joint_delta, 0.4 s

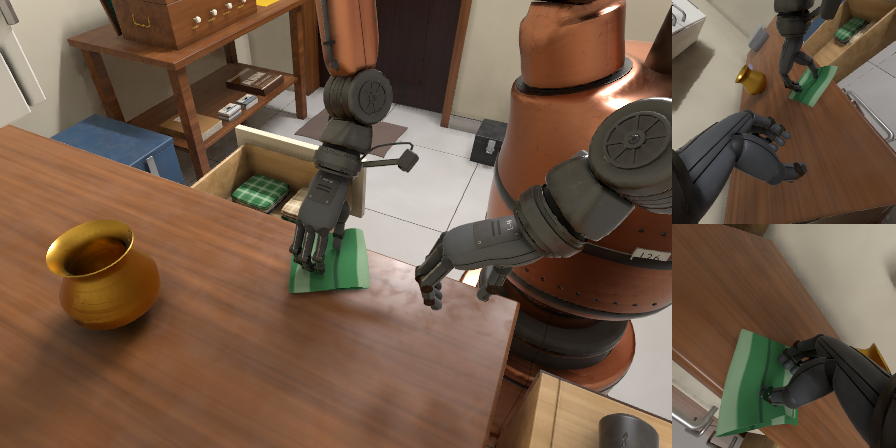R joints 50 41 10 127 -15 -29 -35, 391 -349 877, 2 0 -100, 100 -2 2, 39, tips 14 14 104, 18 66 105, 4 65 105, -10 66 102. L joints -29 59 -3 99 66 13 -110, 437 -162 953, -1 0 -100, -29 96 0, 36, tips 12 -15 104, 17 -64 105, 3 -64 105, -11 -64 102. Torso joints 206. Camera 763 -144 1319, -66 -34 -67, -45 89 -1

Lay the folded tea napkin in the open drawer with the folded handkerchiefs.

R488505487518541461504507t501494501i500500500m500500500r500500500 L499500499499499501501501t500500500i500500500m500500500r499501500
